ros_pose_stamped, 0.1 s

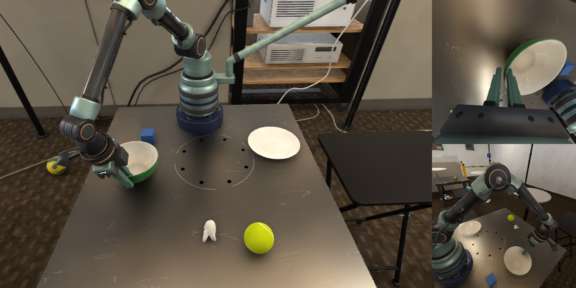R 349 -185 52, -29 15 -95, -96 -6 28, 11. Camera 831 25 570, -77 3 -64, 4 100 0
pose: {position: {x: 0.3492, y: -0.1845, z: 0.0518}, orientation: {x: 0.710, y: -0.685, z: -0.158, w: 0.046}}
gripper: {position: 0.0109}

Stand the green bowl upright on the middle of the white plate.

pose: {position: {x: 0.3479, y: -0.1866, z: 0.0518}, orientation: {x: 0.709, y: -0.686, z: -0.157, w: 0.045}}
gripper: {position: 0.0000}
